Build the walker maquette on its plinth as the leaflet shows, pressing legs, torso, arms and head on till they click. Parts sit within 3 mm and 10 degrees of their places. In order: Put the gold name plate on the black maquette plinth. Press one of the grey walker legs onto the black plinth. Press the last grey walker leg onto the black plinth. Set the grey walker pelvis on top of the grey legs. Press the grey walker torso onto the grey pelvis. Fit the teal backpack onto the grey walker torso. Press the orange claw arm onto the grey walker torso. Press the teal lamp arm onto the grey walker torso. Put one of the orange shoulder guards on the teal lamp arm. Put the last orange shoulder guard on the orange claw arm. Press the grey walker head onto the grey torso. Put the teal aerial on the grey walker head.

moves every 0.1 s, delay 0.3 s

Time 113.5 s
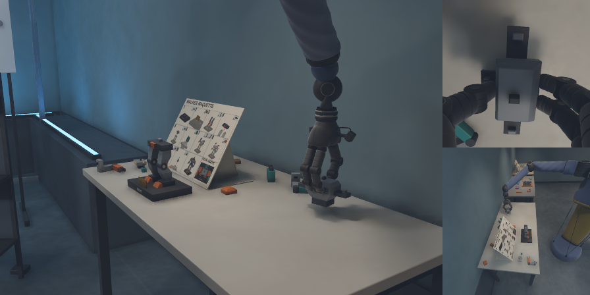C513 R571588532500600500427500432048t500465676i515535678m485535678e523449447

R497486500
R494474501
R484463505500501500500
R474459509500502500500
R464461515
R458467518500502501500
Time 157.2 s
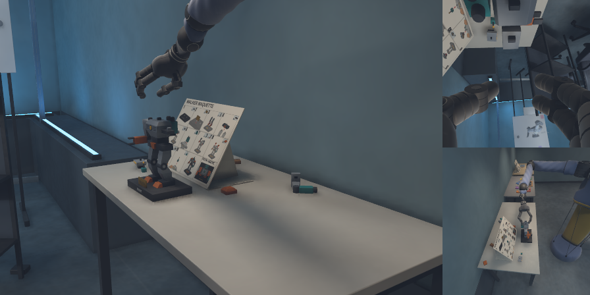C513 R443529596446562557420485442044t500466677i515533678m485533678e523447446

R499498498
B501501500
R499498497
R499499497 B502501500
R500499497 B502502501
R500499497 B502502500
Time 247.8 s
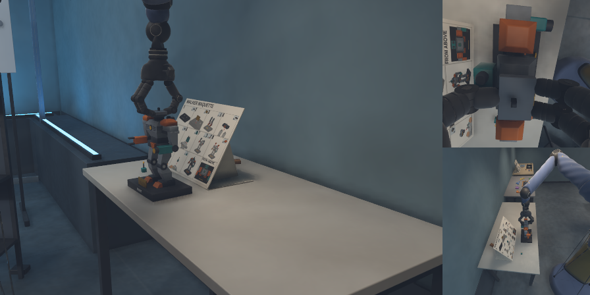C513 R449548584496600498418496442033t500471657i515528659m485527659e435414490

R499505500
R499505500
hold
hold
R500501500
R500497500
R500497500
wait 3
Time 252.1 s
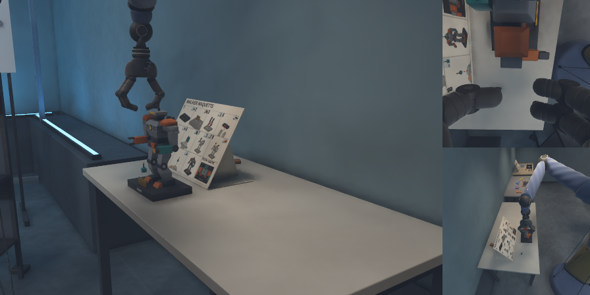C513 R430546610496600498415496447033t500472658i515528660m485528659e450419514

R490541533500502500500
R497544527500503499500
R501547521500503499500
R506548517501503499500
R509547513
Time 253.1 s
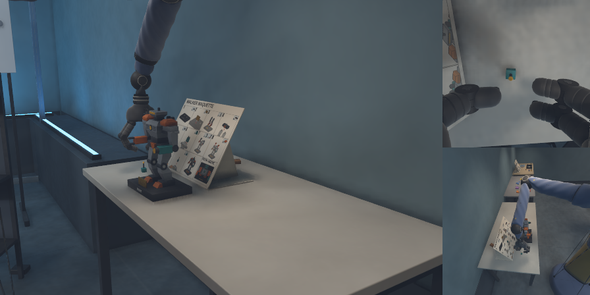C513 R423590641496600497411495455034t500471659i515527660m485527660e463448557

R500500499
hold
hold
hold
hold
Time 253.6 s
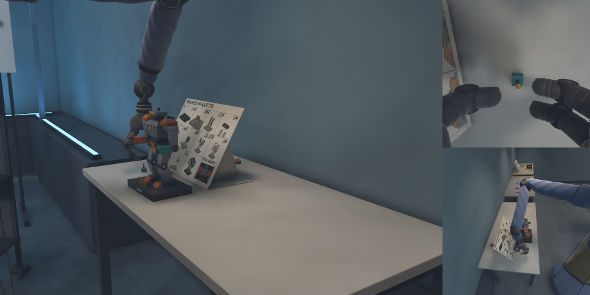C513 R425596642496600498410495456034t500471659i515527660m485527660e463451560

hold
R499498498
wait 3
R498509498
R496519497501500499500
R496524497
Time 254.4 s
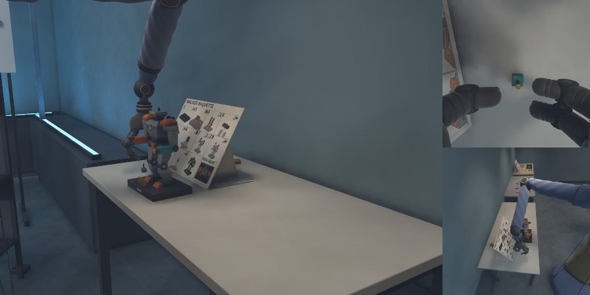C513 R425596641496600498410496456034t500471659i515527660m485527660e463451559

R497523499
R498516500500500500500
R498509498
R498503498
hold
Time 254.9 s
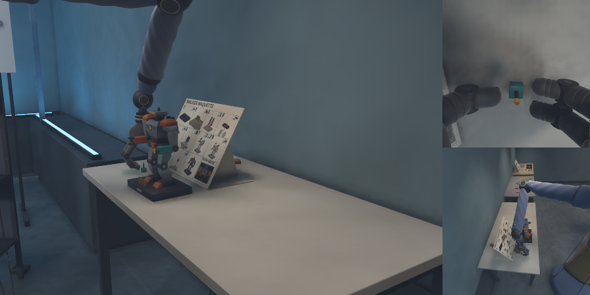C513 R424607641497600498410496456034t500471659i515527660m485527660e463455563

hold
R500499500
Rt500505500i500495500m500496500
Rt500506500m500495500
Ri500495500m500495500
Rt500503500i500495500m500495500
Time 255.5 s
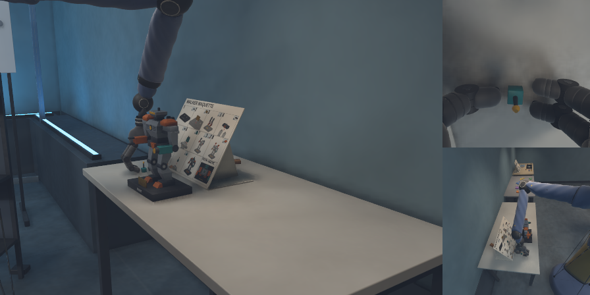C513 R424609641497600498410496456034t500471659i515527660m485527660e463456564

Rt500502500i500495500m500495500
Rt500502500i500495500m500495500
Rt500503500i500495500m500495500
Rt500504500i500495500m500495500
Rt500504500i500495500m500495500
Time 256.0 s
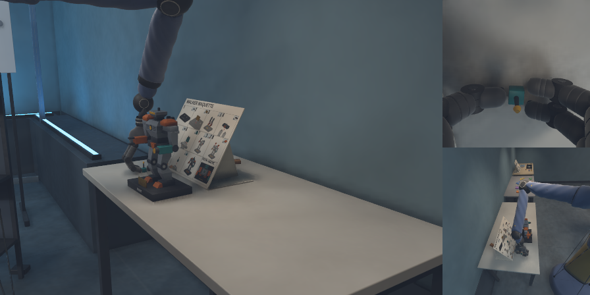C513 R424609641497600498410496456021t500477659i515520660m485521660e463456564

Rt500499500i500498500m500495500
Rt500501499i500498499m500499499
Rt500504497i500497498m500498498
Rt500507496i500496497m500497497
hold
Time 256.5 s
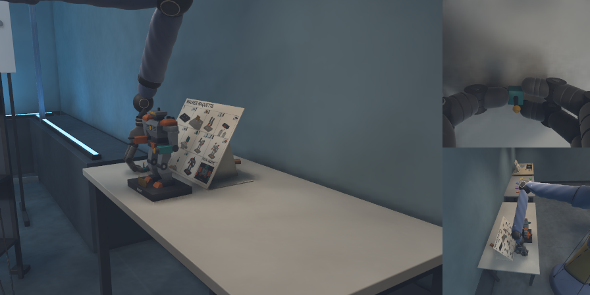C513 R424609641497600498410496456013t500480659i515515661m485515661e463456564

Rt500506498i500495498m500495498
hold
hold
R499496499i500494497
R499493499
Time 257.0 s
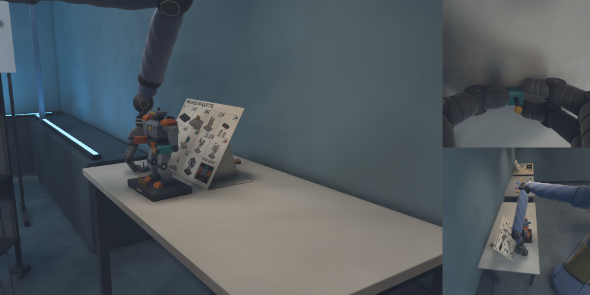C513 R424609641497600498410496456011t500481658i515515660m485515660e463456564

R499489499
R499486499
R499487499
R499490499
hold
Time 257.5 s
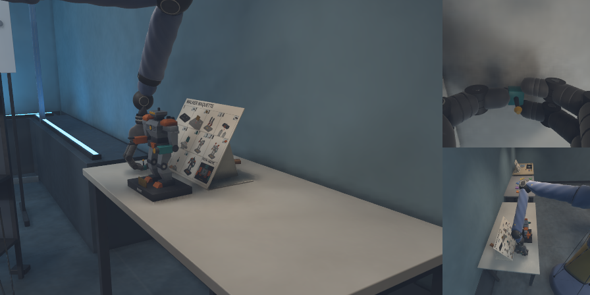C513 R424606641497600498410496456011t500481658i515514660m485515660e463455563

hold
hold
hold
R497485497500499500500
R495470495
R494457493500498500500
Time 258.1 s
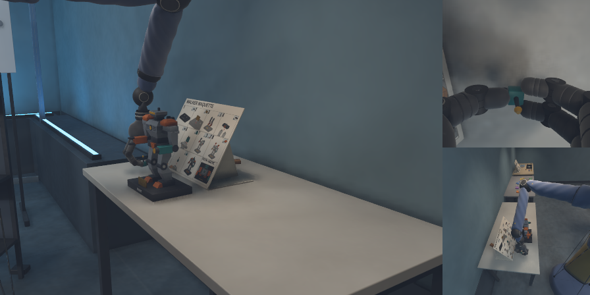C513 R424603641497600498410496456011t500481658i515514660m485515660e463453562

R493449492500498501500
R493445490499498501500e498479475
R494446489499498501500e497482473
R497447486499498502500m500494497
R500448481498497502500
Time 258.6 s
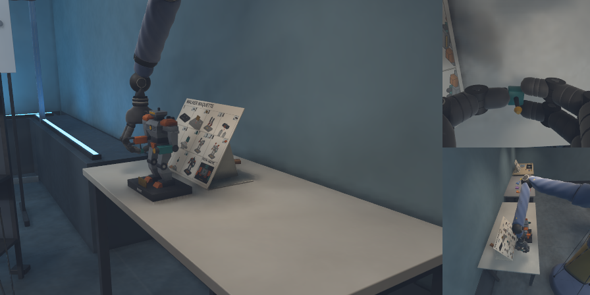C513 R422587638496600499411496454011t500481658i515514660m485515660e463445554

R506450474498497501500
R511455469499498501500
R517462462499498501500
R522470458499498501500
R527476456499498501500e476472450
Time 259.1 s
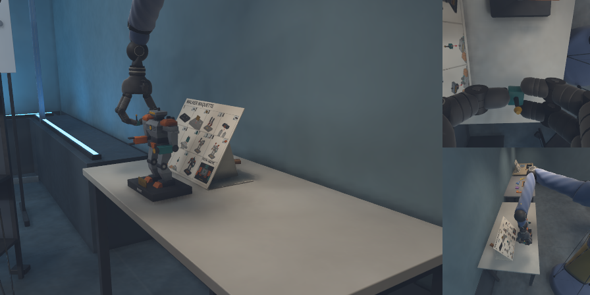C513 R422560629495600497414494450011t500481658i515514660m485515660e460434537

R529479455499497502500e474474450
R529478453e472476454
R527477453499498501500
R525479455499498500500
R523483461499498500500
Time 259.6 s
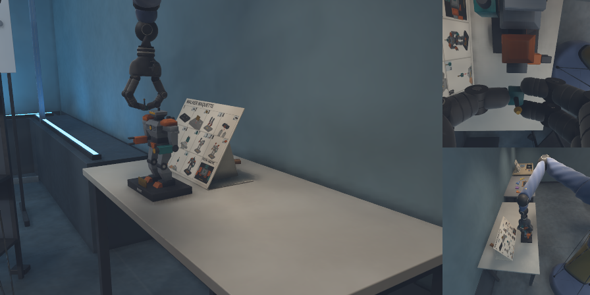C513 R435544607493600496416492446011t500481658i515514660m485515660e448418511

R517494472e484479485
R510504483500499500500e492480500
R503505494e498486505
R500501499e501496504
hold
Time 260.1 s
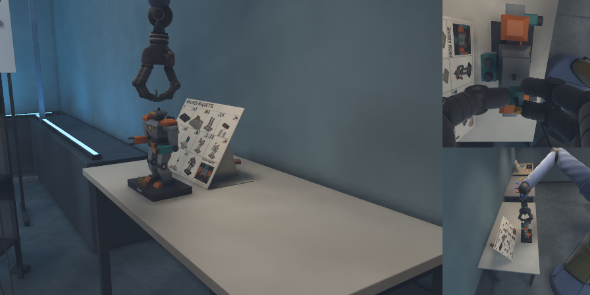C513 R447536587492600496418491444011t500481658i515514660m485515660e434405493

R498499501500500500500
hold
R498502501
R498504502
R498503502
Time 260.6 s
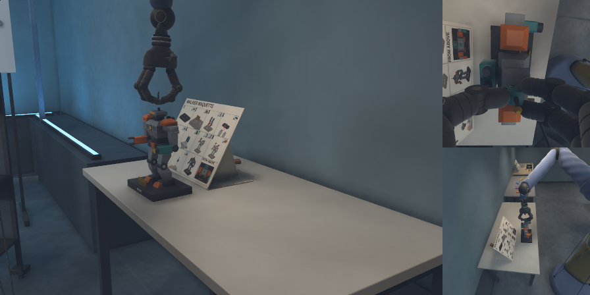C513 R449538584492600495418491443011t500481658i515514660m485515660e433401494

hold
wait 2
R500498501
R501498501
hold
hold
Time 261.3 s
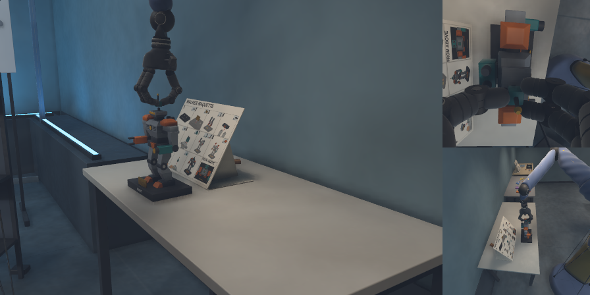C513 R449539584492600495418491443011t500481658i515514660m485515660e434402495

hold
R499501500
R499503500
R499503500
R499502500t500505498i500495498m500493496
R499501500
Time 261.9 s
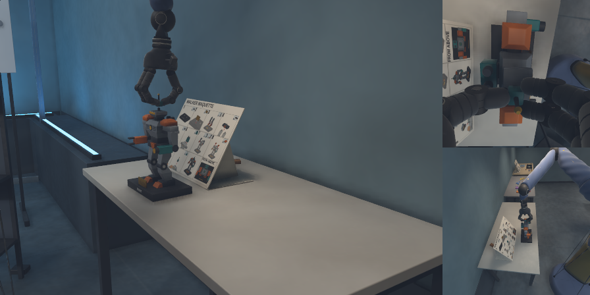C513 R449539585492600495418491443011t500481658i515514660m485515660e434402495

hold
hold
hold
hold
R499499501
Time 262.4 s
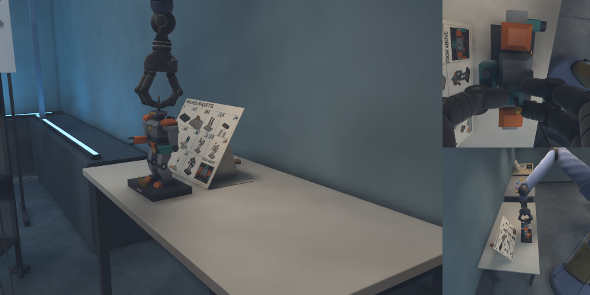C513 R450541585492600495418491443011t500481658i515514660m485515660e435402495

hold
R498499501
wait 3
R499501500
R499503500
R499504501
R499504501
hold
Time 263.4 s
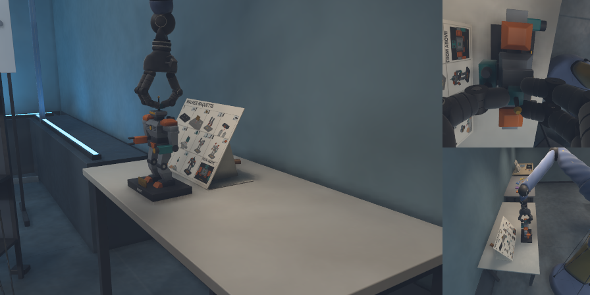C513 R449541585492600495418491443011t500481658i515514660m485515660e435403496

hold
hold
R499498500t500503499i500497498m500495497
Rt500501500i500499500m500498499
Rt500499500i500501500m500501500
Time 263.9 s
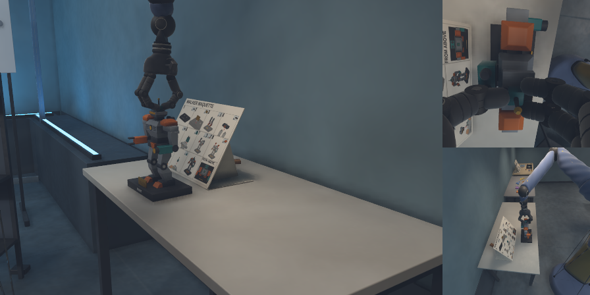C513 R449543585492600495418491443011t500481658i515514660m485515660e436403496

R498499501t500498500i500502500m500502500
Rm500502500
hold
Rt500497500i500503500m500504500
Rt500494500i500510500m500508500
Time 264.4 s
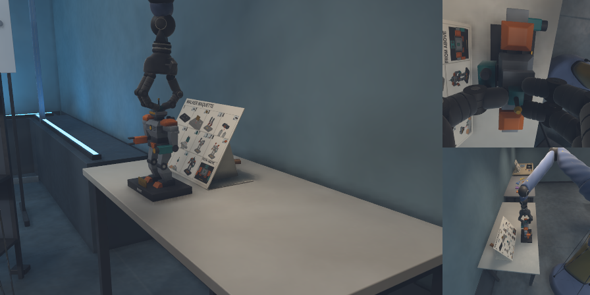C513 R449543585492600495418491443014t500479658i515516660m485516660e436403496

Rt500495500i500511500m500507500
Rt500497500i500506500
hold
hold
hold
hold
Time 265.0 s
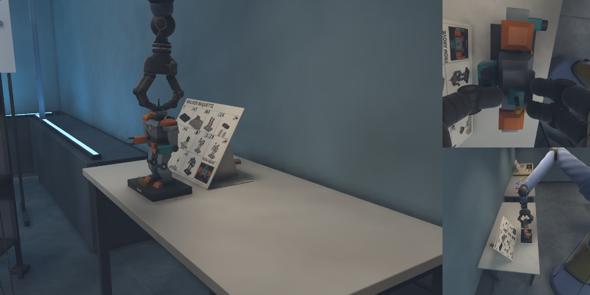C513 R449543585492600495418491443028t500474658i515526660m485524660e436403496

R499492500
R500483500
R500472500e493495493
R499464497t500496500i500503500m500504500e489492490
R499461487t500489502i500512503m500513503e482486484
R499463475t500486509i500520516m500520516e475481478
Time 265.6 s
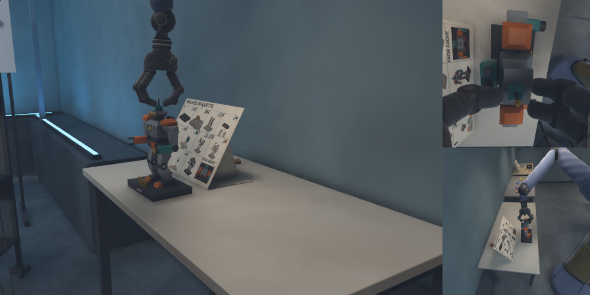C513 R450538585492600495418491443028t500474658i515525660m485524660e434401495

R501468465t500478517i500525517m500525517e470481475
R502472461t500472515i500527513m500527513e468481475
R503478464t500470510i500526505m500527505e472485479
R503482470t500478503i500519501m500519501e478489484
R502488478
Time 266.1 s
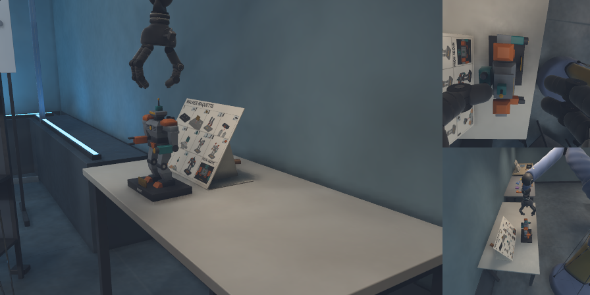C513 R450520573492600496418491443071t500455671i515548676m485548676e422393484

R500491484
R499495492
hold
hold
hold
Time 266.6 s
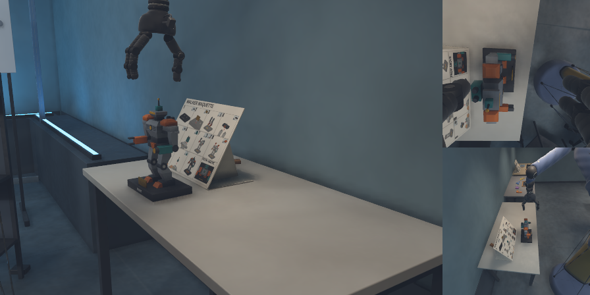C513 R452513559492600496418491443119t500428677i515570678m485570678e409387475

hold
hold
R498499502
hold
hold
hold
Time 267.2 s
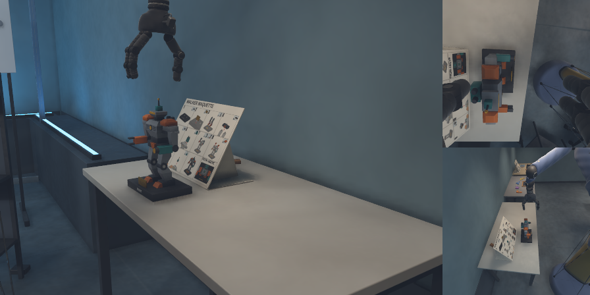C513 R452513559492600496418491443120t500428677i515570678m485570678e409386474

hold
hold
R499498501
hold
hold
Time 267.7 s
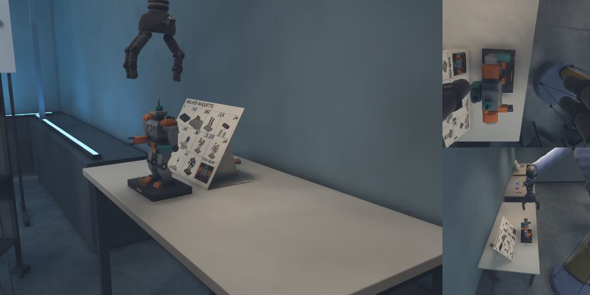C513 R451513559492600495418491443120t500428677i515570678m485570678e409386475

hold
hold
hold
hold
hold
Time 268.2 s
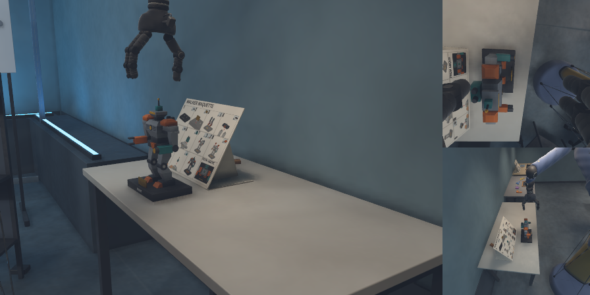C513 R451513559492600495418491443120t500428677i515570678m485570678e409386475

done
